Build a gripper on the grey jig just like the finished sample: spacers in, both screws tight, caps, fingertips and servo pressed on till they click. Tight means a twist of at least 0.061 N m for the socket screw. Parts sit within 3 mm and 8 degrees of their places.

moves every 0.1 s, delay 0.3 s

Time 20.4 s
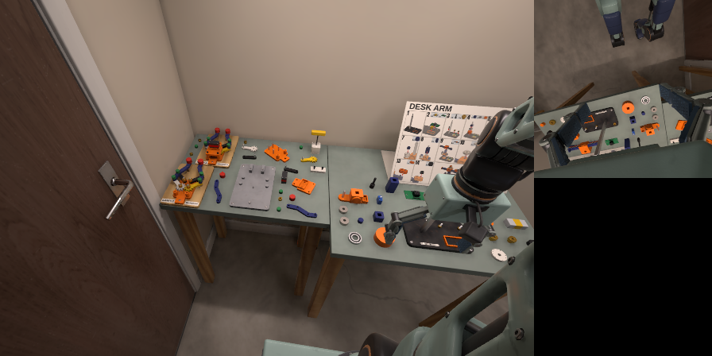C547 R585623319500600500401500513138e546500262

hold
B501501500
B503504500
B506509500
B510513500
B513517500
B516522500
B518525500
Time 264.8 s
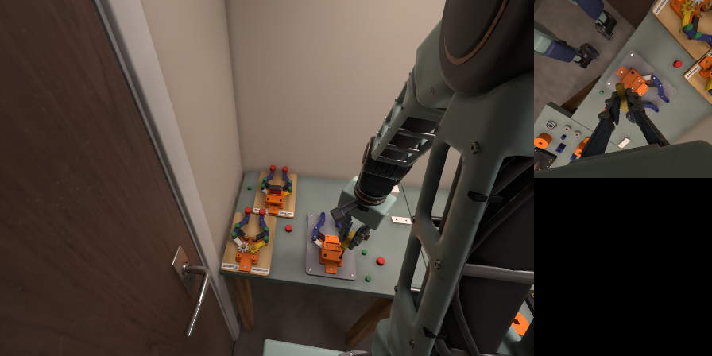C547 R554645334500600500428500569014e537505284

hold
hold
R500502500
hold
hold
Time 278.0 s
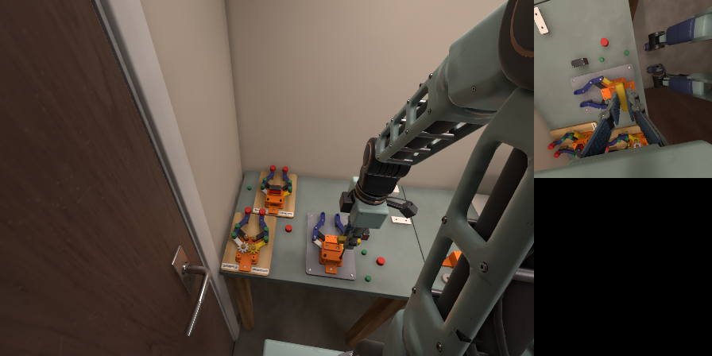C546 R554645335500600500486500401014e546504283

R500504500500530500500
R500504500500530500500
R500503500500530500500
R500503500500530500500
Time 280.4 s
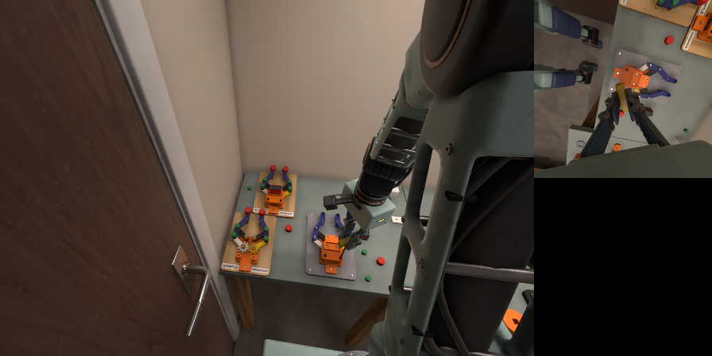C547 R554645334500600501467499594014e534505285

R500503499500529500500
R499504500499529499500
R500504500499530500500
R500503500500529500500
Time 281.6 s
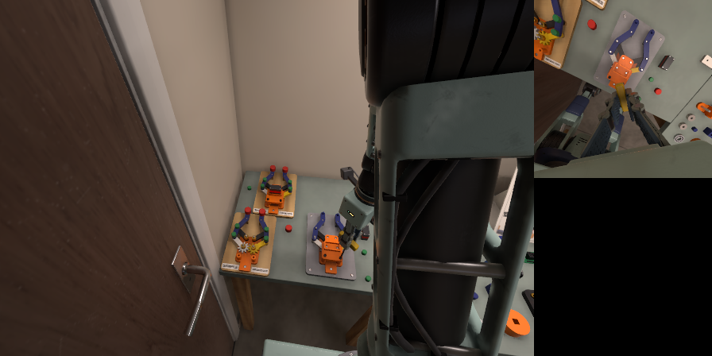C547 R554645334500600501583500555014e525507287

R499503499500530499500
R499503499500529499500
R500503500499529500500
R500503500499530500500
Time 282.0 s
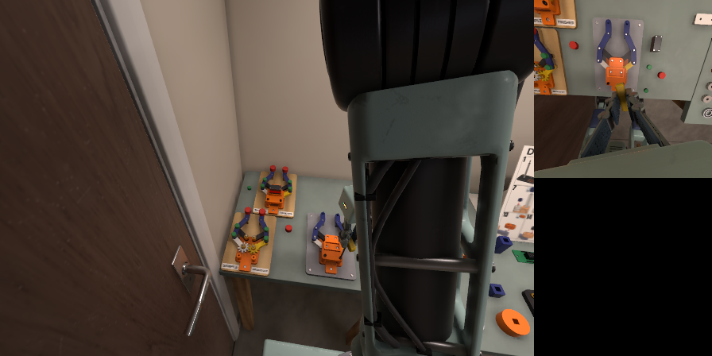C546 R554645334500600500599500514014e521508288

R500504499500530500500
R499504500500529499500
R500501500499524500500
R500499501
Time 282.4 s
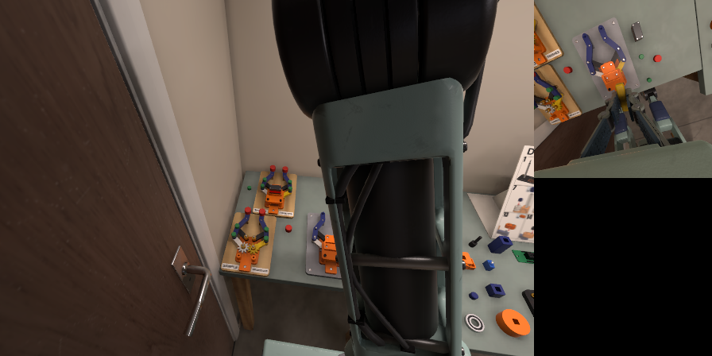C547 R554645334500600500596500471014e516510289

R500499500500501500500
R499499500500496499500
R500499500500496500500
R500498500
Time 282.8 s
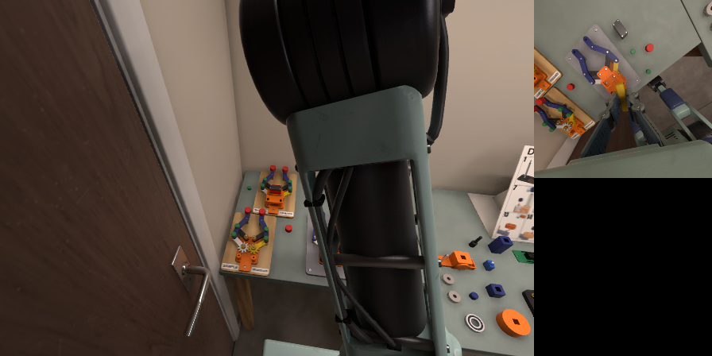C547 R554645334500600499585500447014e512512290

R500497500500499500500
R499497500
R500498500
R500499500
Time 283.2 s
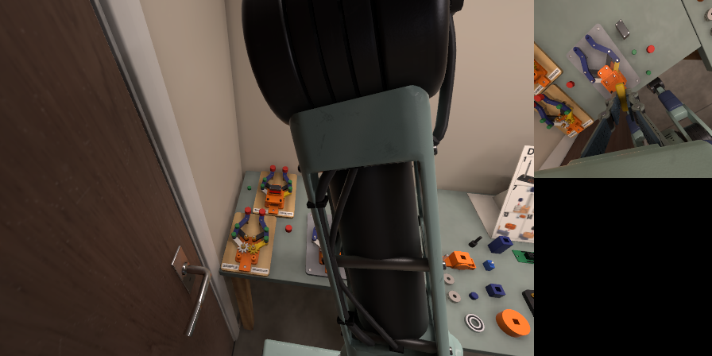C547 R554645334500600500587500450014e513511289

hold
hold
hold
hold
hold
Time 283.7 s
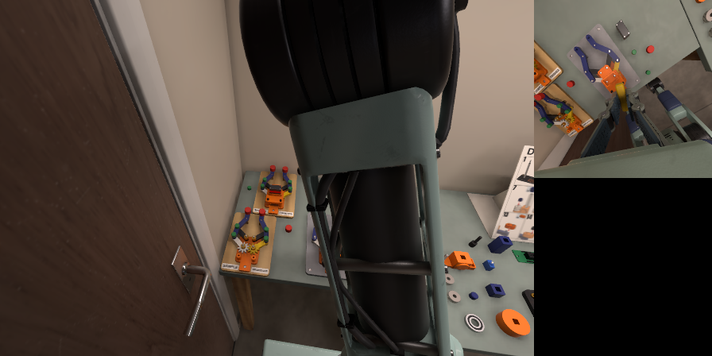C547 R553644334500600500587500451014e512511288

hold
Re496502501
R500500500500493500500e495502501
R500500500500476500500
R500500499500462500500
R500500500500457500500
R500500500500457500500
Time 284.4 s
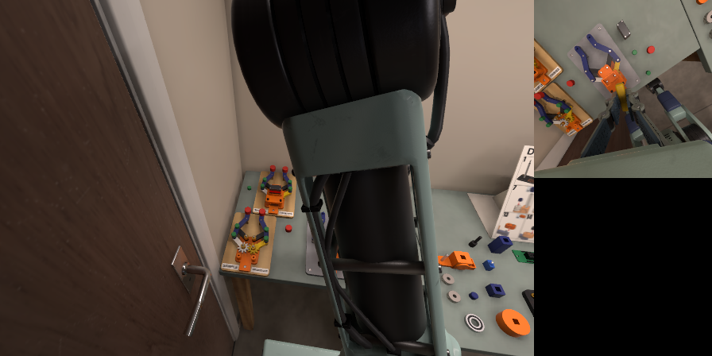C547 R553644334500600500589500455014e511511289

R500500500500456500500
R501499500500457501500
R501499500500457501500
R500500500500457500500
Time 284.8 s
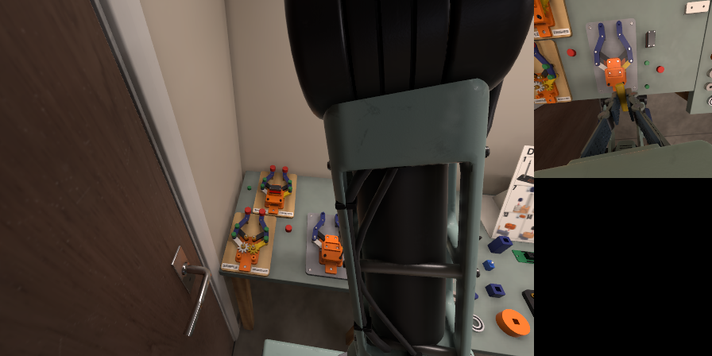C547 R553644334501600500600499506014e518508287

R500500500500457500500
R499500500500456500500
R500500500500456500500
R500500500500457500500
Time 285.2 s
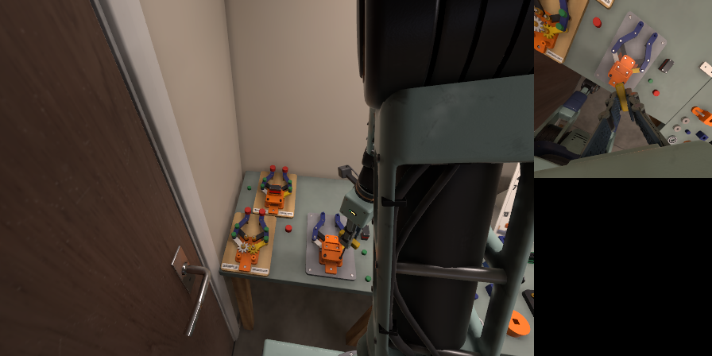C547 R554644334500600500575500566014e525506285

R500500500500457500500
R500500500500456500500
R500500500500457501500
R500500500500457501500
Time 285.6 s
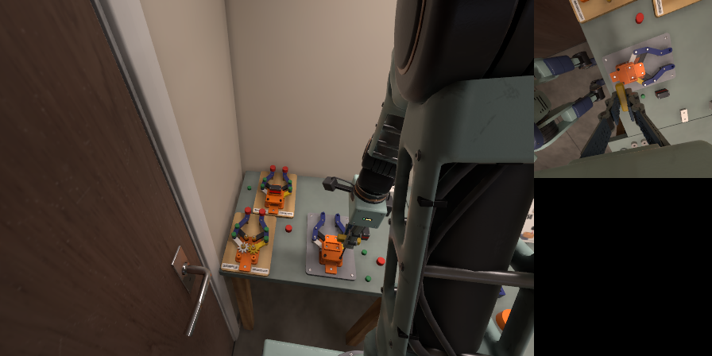C547 R554644334501600500519500598014e530505284

R500499500500457500500
R500499500500457500500
R500500500500457500500
R500500501500456500500
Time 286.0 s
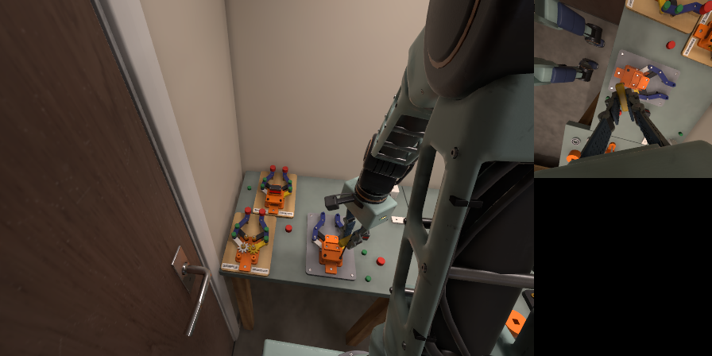C547 R554644334500600500447500585014e534505283

R500500500500456500500
R500500500500456500500
R499500500500457500500
R500500500500456500500
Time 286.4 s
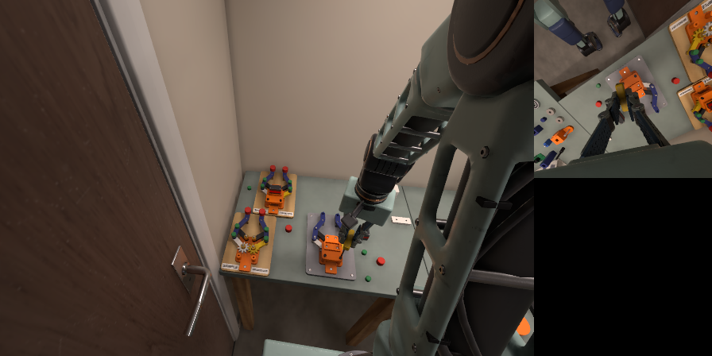C547 R554644334500600500409500542014e537504283

R500500500500457500500
R500500500500456500500
R500500500500457500500
R500500500500457500500
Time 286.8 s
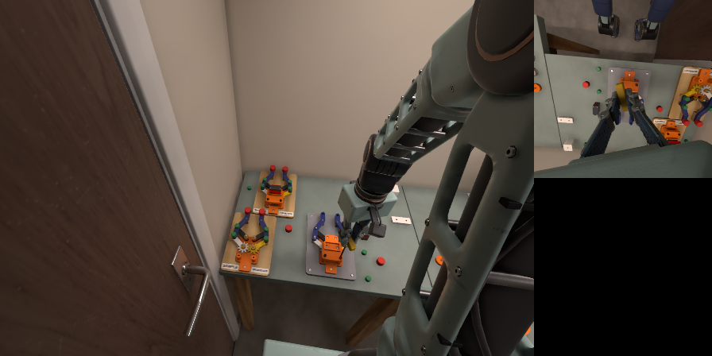C547 R554644334500600500405500470014e540504282

R500500500500456500500
R500500500500457500500
R500500500500457500500
R500500500500463500500
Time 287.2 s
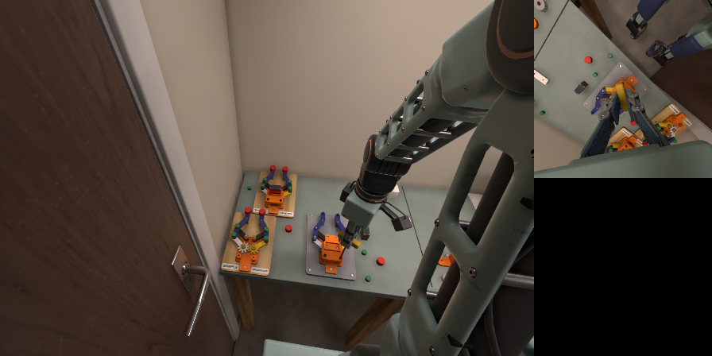C547 R554644334500600500437500422014e543504282

R500500499500480500500
hold
hold
R500500500500500500500
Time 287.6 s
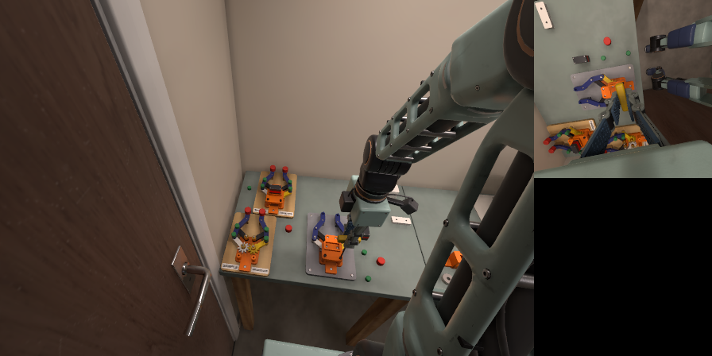C547 R554644334500600500497500400014e545504281

hold
hold
hold
R500500501
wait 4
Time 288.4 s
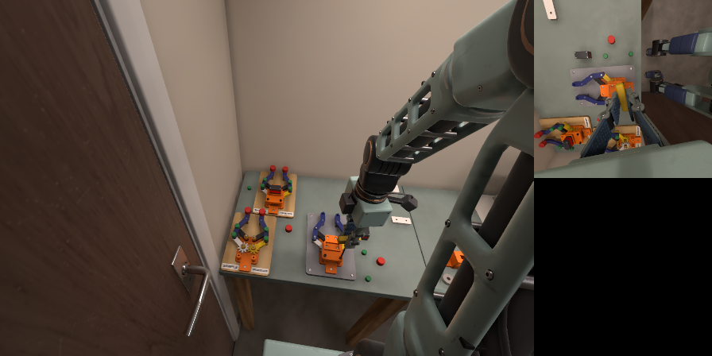C547 R554644334500600500508500400014e545504281

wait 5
R500501500
R500502500
R500502500
R500502500
R500502500
R500502500
